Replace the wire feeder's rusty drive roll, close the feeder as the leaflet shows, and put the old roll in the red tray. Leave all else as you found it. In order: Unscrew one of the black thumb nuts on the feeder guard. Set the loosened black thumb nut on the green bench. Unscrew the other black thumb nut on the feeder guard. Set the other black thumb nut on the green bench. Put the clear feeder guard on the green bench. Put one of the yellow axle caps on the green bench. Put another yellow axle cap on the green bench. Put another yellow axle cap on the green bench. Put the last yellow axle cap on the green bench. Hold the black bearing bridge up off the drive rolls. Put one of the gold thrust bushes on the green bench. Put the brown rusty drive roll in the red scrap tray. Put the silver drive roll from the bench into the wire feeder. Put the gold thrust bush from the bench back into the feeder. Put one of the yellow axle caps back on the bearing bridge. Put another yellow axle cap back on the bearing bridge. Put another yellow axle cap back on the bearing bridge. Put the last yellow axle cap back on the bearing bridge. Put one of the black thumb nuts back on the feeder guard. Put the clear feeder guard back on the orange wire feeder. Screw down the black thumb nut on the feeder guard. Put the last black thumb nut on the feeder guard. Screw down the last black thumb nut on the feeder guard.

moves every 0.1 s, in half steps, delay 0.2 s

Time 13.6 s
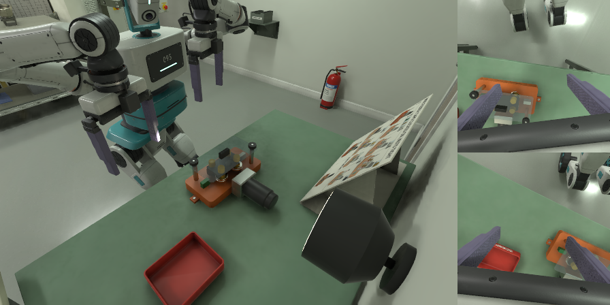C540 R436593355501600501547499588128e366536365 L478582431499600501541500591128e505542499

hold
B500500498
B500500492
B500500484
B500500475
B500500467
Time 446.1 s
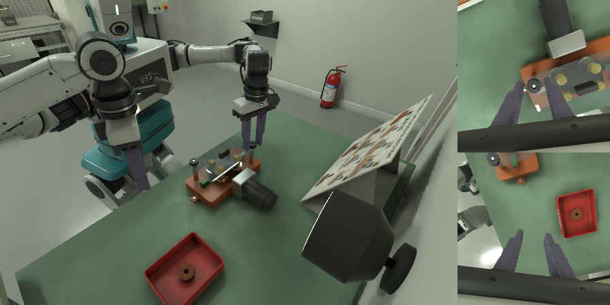C540 R449596343499600499537499407041e385550306 L518614399501600499420501440041e513565472

L500500500500500500497
hold
hold
hold
L500500500500500500497
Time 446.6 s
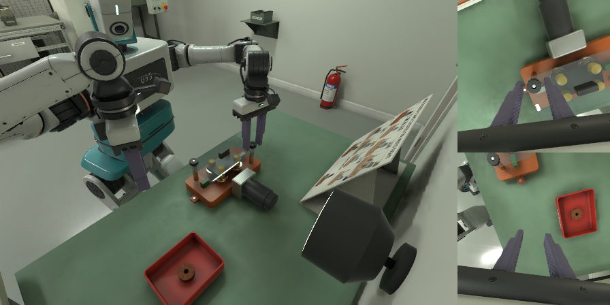C540 R449596343499600499537499407041e385550306 L518614399501600499420501440038e513565472

hold
L500500500500500500497
hold
L500500500500500500497
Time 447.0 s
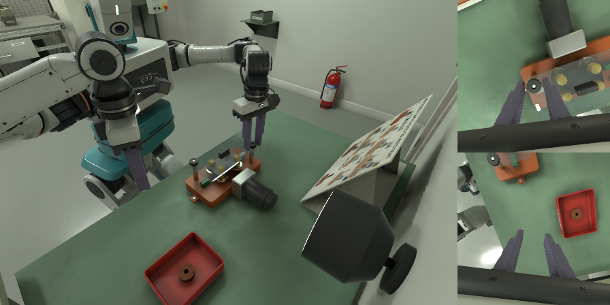C540 R449596343499600499537499407041e385550306 L518614399501600499420501440032e513565472

hold
L500500500500500500497
hold
L500500500500500500497
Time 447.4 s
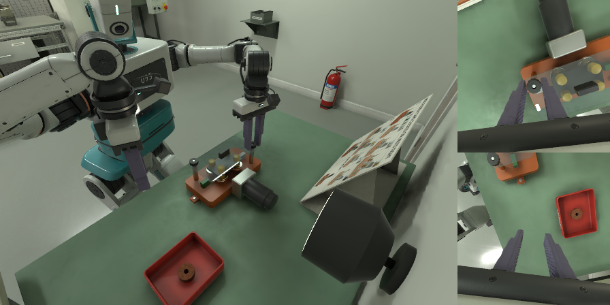C540 R449596343499600499537499407041e385550306 L518614399501600499420501440027e513565472

hold
hold
hold
hold
hold
L500500500500500500497
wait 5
L500500500500508500500
L500500500500536500500
L500500500500564500500
L500500500500576500500
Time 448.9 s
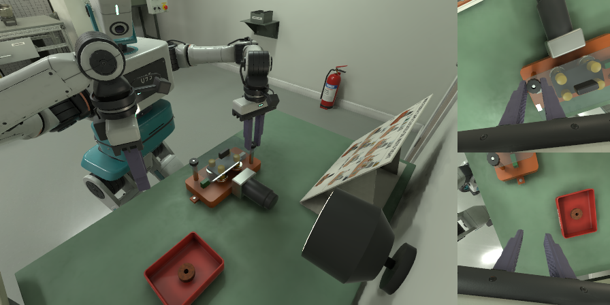C540 R449596343499600499537499407041e385550306 L518614399501600499413501451026e513565472

L500500500500578500500
L500500500500578500500
L500500500500578500500
L500500500500578500500
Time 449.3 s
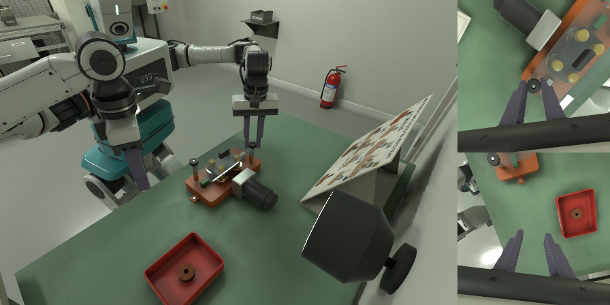C540 R449596343499600499537499407041e385550306 L517614397501600499400501508026e513565472

L500500500500576500500
L500500500500576500500
L500500500500578500500
L500500500500578500500
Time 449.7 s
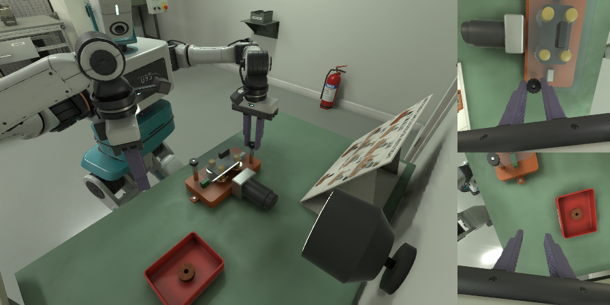C540 R449596343499600499537499407041e385550306 L516614397500600499422501562026e514566473

L500500500500578500500
L500500500500578500500
L500500500500576500500
L500500500500576500500
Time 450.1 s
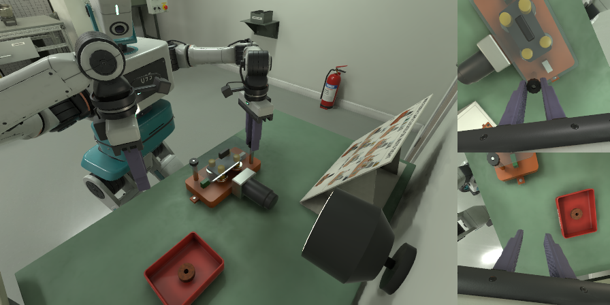C540 R449596343499600499537499407041e385550306 L515614397499600499471501596026e514566473

L500500500500578500500
L500500500500578498500
L500500500500578498500
L500500500500578500500
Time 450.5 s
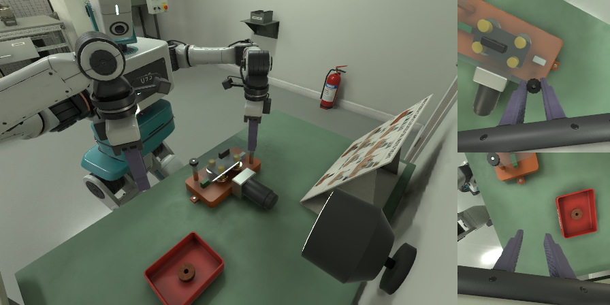C540 R449596343499600499537499407041e385550306 L514614398499600500530501595027e514567473

L500500500500576500500
L500500500500570500500
L500500500500542500500
hold
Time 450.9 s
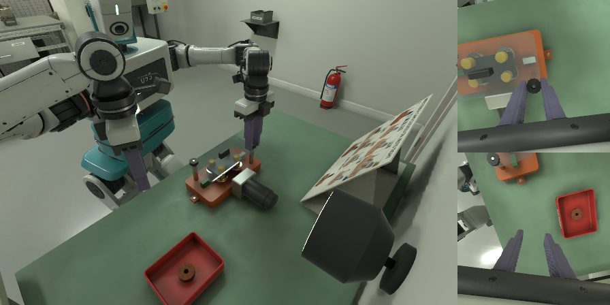C540 R449596343499600499537499407041e385550306 L513614399499600500577501564026e514567473

hold
L500500500500500500515
hold
hold
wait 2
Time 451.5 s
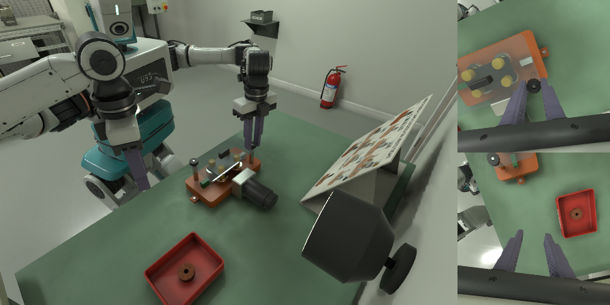C540 R449596343499600499537499407041e385550306 L513614399499600500581501559028e514567473

hold
hold
L500500500500488500500
L500500500500446500500
L500500500500404500500
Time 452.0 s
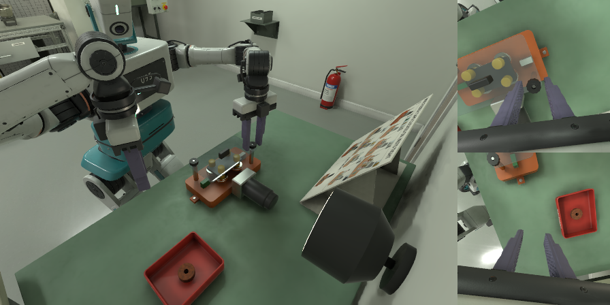C540 R449596343499600499537499407041e385550306 L513614399499600500578501562041e514567473

L502500500500386500500
L502500500500384500500
L500500500498384500500
L500500500498384500500
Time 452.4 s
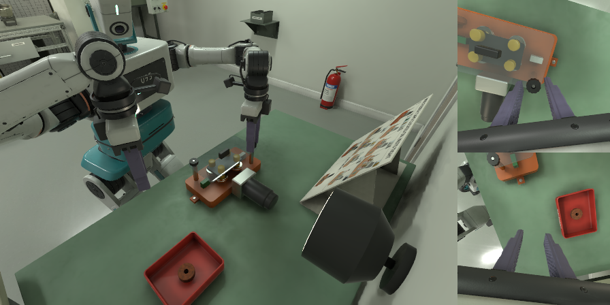C540 R449596343499600499537499407041e385550306 L514614397499600500509500600041e514567473

L500500500500382500500
L500500500500382500500
L500500500498384500500
L500500500498384500500
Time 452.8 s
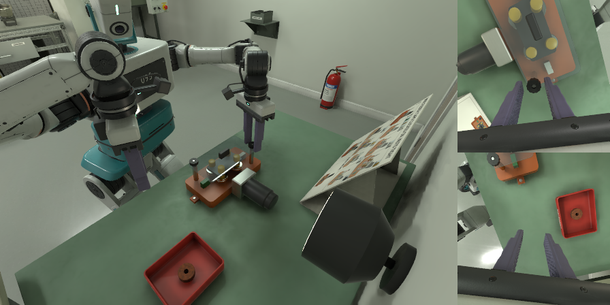C540 R449596343499600499537499407041e385550306 L516614397500600499428501569041e514566473

L500500500500384502500
L498500500500384502500
L498500500500384500500
L500500500500396498500
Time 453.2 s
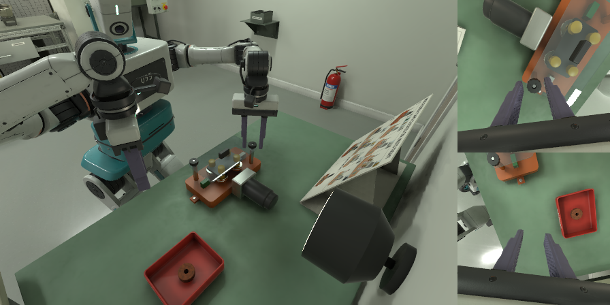C540 R449596343499600499537499407041e385550306 L518614398501600499401500487041e513566472

L500500500500438500500
L500500500500480500500
hold
hold
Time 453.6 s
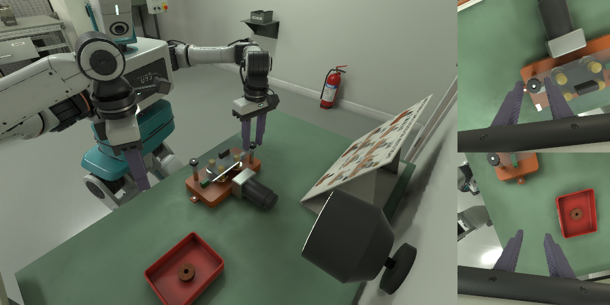C540 R449596343499600499537499407041e385550306 L518614399501600500420501440041e513566472

hold
L498500498500500500497
hold
L500500500
hold
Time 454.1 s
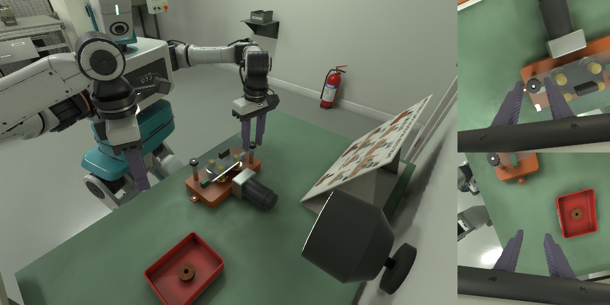C540 R449596343499600499537499407041e385550306 L518614399502600500420501441041e513565472

L500500500500500500497
L500500500
L500500500500500500497
hold
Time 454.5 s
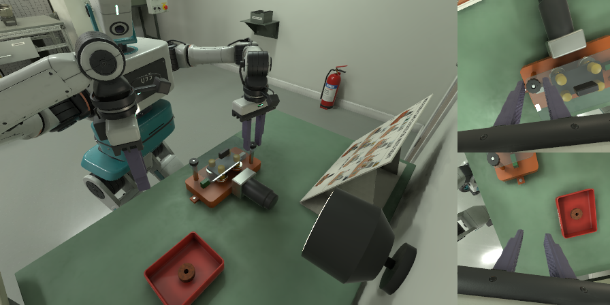C540 R449596343499600499537499407041e385550306 L518614399502600500420501441036e513565472

L500500500500500500497
hold
L500500500500500500497
hold
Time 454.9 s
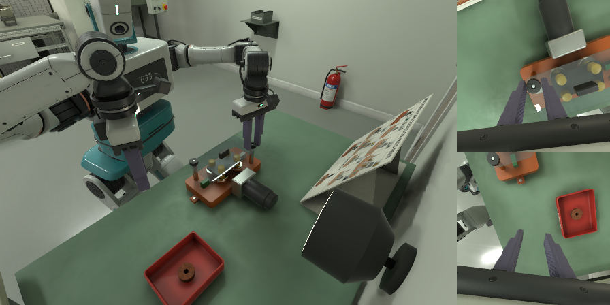C540 R449596343499600499537499407041e385550306 L518614399502600500420501441030e513565472

L500500500500500500497
hold
hold
L500500500500500500497
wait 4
L500500500500508500500
L500500500500538500500
L500500500500564500500
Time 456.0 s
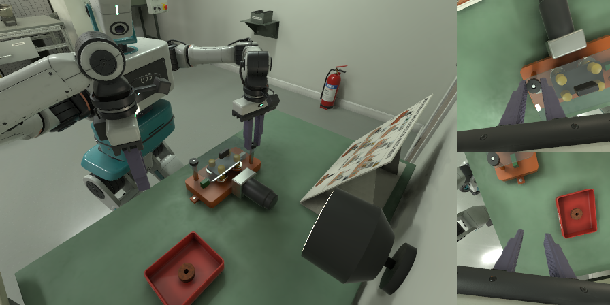C540 R449596343499600499537499407041e385550306 L518614399502600500419501441026e513565472

L500500500500576500500
L500500500500578500500
L500500500500578500500
L500500500500578500500
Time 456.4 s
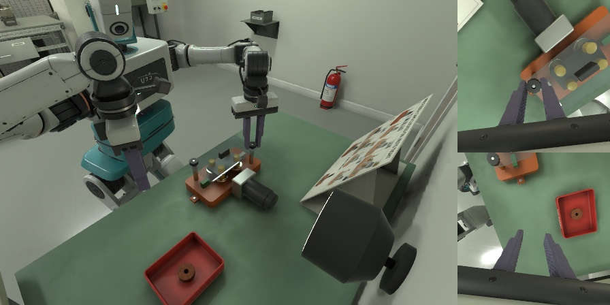C540 R449596343499600499537499407041e385550306 L518614398501600499401501486026e513566472

L500500500500576500500
L500500500500576500500
L500500500500578500500
L500500500500578500500
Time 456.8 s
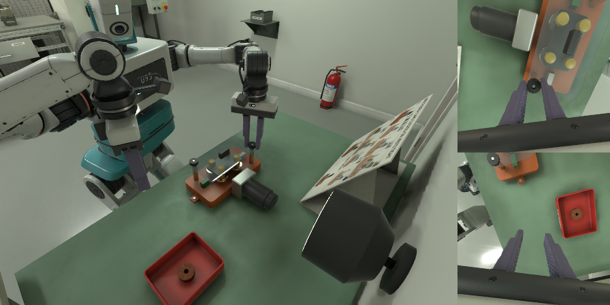C540 R449596343499600499537499407041e385550306 L517614397500600498410501544027e514566473

L500500500502578500500
L500500500502578500500
L500500500500576500500
L500500500500576500500
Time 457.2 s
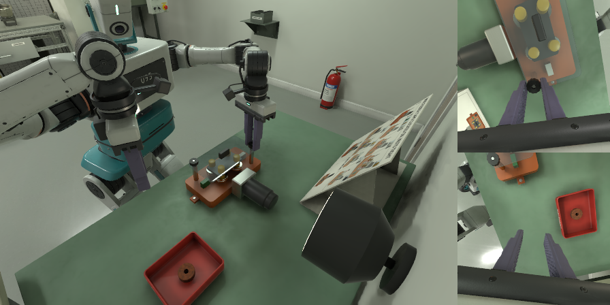C540 R449596343499600499537499407041e385550306 L515614397500600499451501587027e514567473

L500500500500578500500
L500500500500578500500
L500500500500578500500
L500500500500578500500
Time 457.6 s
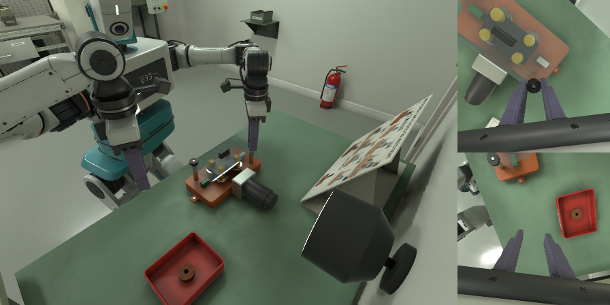C540 R449596343499600499537499407041e385550306 L514614397499600499508501600027e514567473

L500500500500576500500
L500500500500576498500
L500500500500570498500
L500500500502542500500
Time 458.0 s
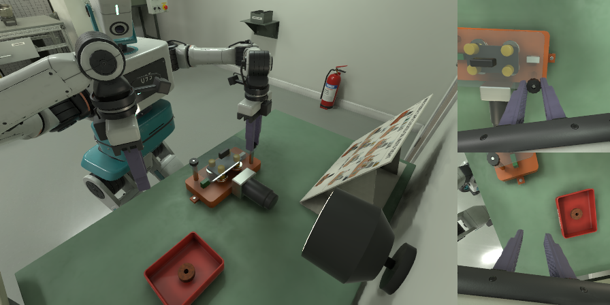C540 R449596343499600499537499407041e385550306 L513614399499600500563501578027e514567473

hold
hold
L500500500500500500515
hold
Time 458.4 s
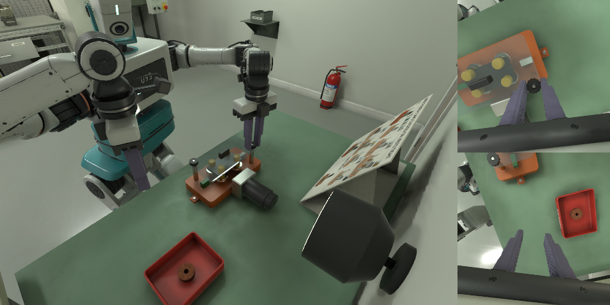C540 R449596343499600499537499407041e385550306 L513614399499600501581501559027e514567473

hold
hold
hold
hold
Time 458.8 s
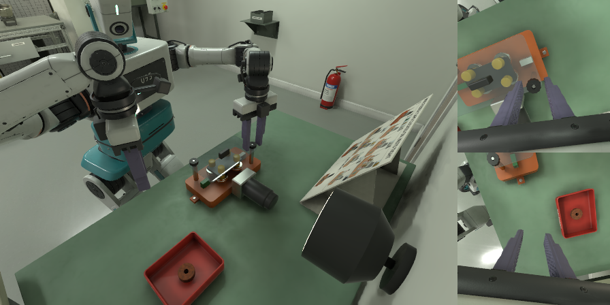C540 R449596343499600499537499407041e385550306 L513614399499600501581501559042e514567473

L500500500500488500500
L500500500500446500500
L500500500500404500500
L500500500500386500500
L502500500500384500500
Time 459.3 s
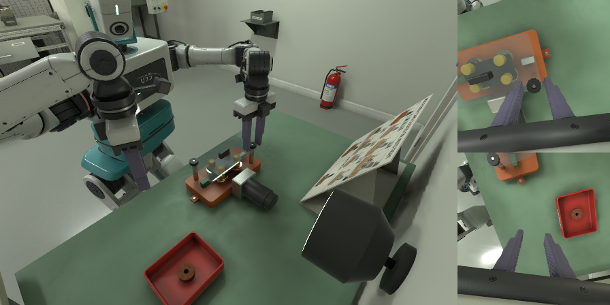C540 R449596343499600499537499407041e385550306 L513614399499600500561501579042e514567473

L502500500498384500500
L500500500498382500500
L500500500500382500500
L500500500500384500500
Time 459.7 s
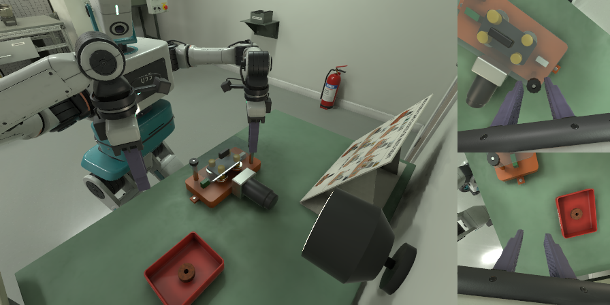C540 R449596343499600499537499407041e385550306 L515614397499600499476501597042e514567473

L500500500498384500500
L500500500498384500500
L500500500500384500500
L500500500500384500500
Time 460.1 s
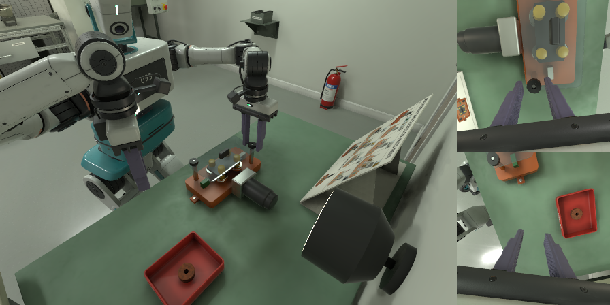C540 R449596343499600499537499407041e385550306 L517614397501600498409501542042e514567473

L500500500498384500500
L500500500498394500500
L498500500500438500500
L498500500
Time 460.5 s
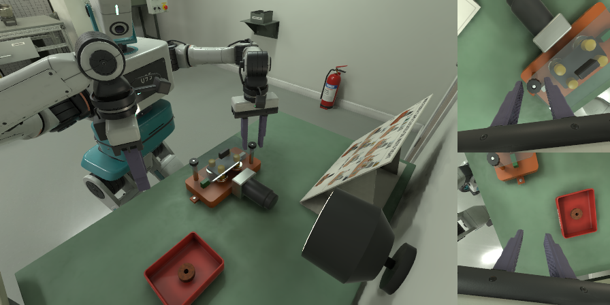C540 R449596343499600499537499407041e385550306 L518614398502600498410501456042e514566473

L500500500500498500500
hold
hold
L500500500500500500497
hold
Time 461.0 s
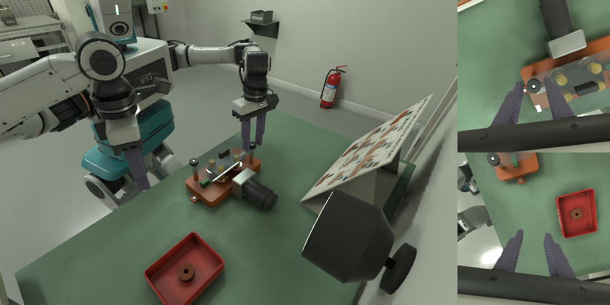C540 R449596343499600499537499407041e385550306 L518614399502600499419501441042e513566472

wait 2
L500500500500500500497
hold
L500500500500500500497
hold
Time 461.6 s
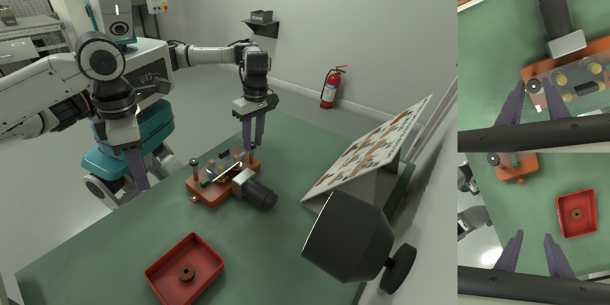C540 R449596343499600499537499407041e385550306 L518614399502600499419501441036e513566472

L500500500500500500497
hold
L500500500500500500497
hold
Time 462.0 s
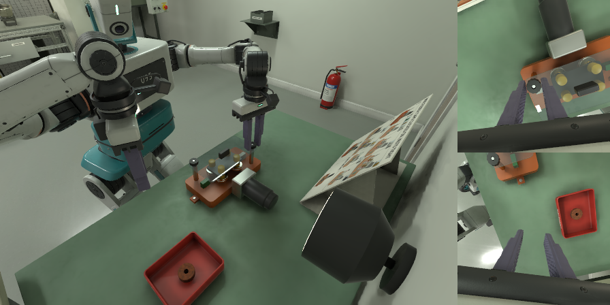C540 R449596343499600499537499407041e385550306 L518614399502600499419501441030e513566472

L500500500500500500497
hold
hold
L500500500500500500497
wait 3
L500500500500508500500
L500500500500538500500
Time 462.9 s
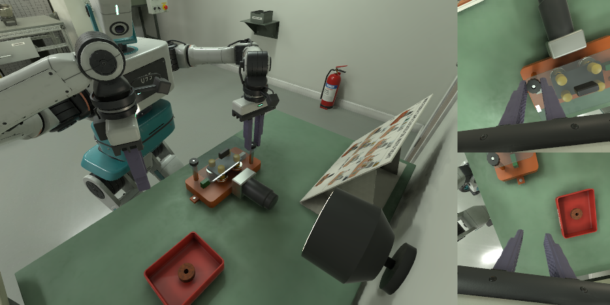C540 R449596343499600499537499407041e385550306 L518614399502600499419501441027e513566472

L500500500500564500500
L500500500500576500500
L500500500500578500500
L500500502502578500500
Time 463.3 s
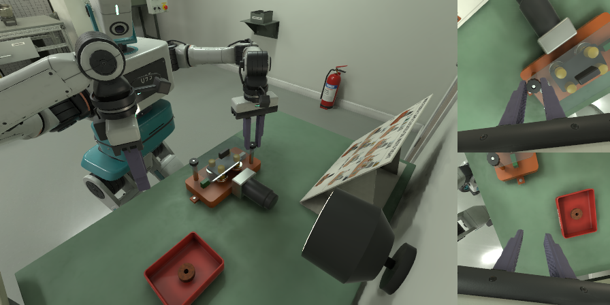C540 R449596343499600499537499407041e385550306 L518614398501600498402501479026e514566473

L500500502502578500500
L500500500500576500500
L500500500500576500500
L500500500500578500500
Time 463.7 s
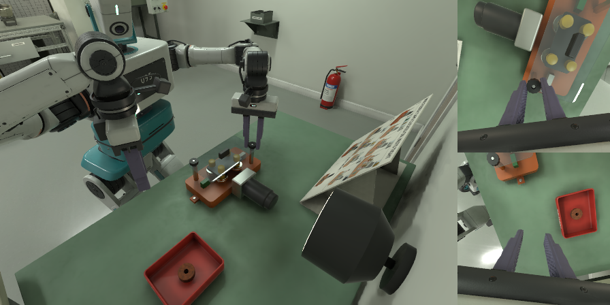C540 R449596343499600499537499407041e385550306 L517614397500600498407501537027e514567473

L500500500500578500500
L500500502500578500500
L500500502500578500500
L500500500502576498500
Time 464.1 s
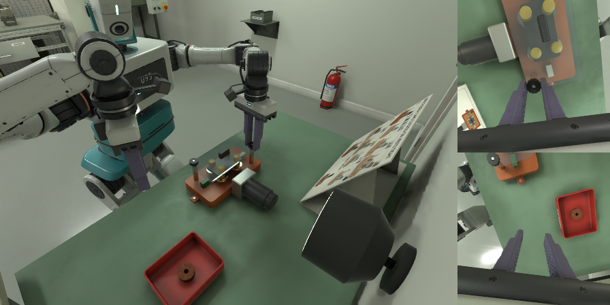C540 R449596343499600499537499407041e385550306 L515614397499600498445501583027e514567473

L500500500500576498500
L500500500500578500500
L500500500500578500500
L500500500500578500500
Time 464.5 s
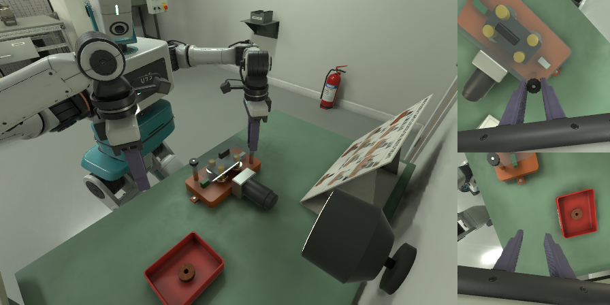C540 R449596343499600499537499407041e385550306 L514614397499600499501501600027e514567473

L500500500500578500500
L500500500500576500500
L500500500500576498500
L500500500500570498500
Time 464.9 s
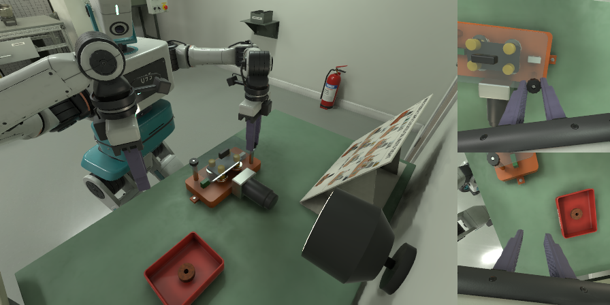C540 R449596343499600499537499407041e385550306 L513614399498600500557501582027e514568473

L500500500500542500500
hold
hold
L500500500500500500515
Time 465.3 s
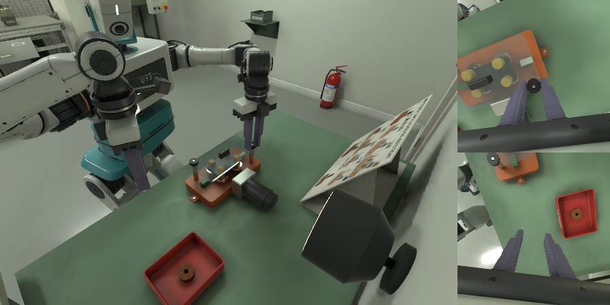C540 R449596343499600499537499407041e385550306 L513615399499600500581501559027e514568473

hold
hold
hold
hold
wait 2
